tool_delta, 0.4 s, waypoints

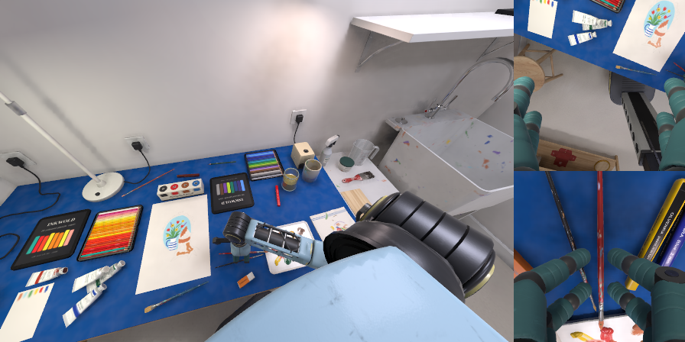R -53 693 201, 0 100 0, -2 0 100, 14, tips 19 -15 131, 19 15 131, -19 16 131, -19 -15 131. L -503 206 79, 0 100 0, 83 0 56, 112, tips 19 66 131, 19 -66 131, -19 -66 131, -19 66 131. Base. Head -34 49. Camera 730, 0 75 66, 100 0 0

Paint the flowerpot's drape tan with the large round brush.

R499503519500500500501t500500500i500500500m500500500r500500500 L500500500500500500500 B500500500
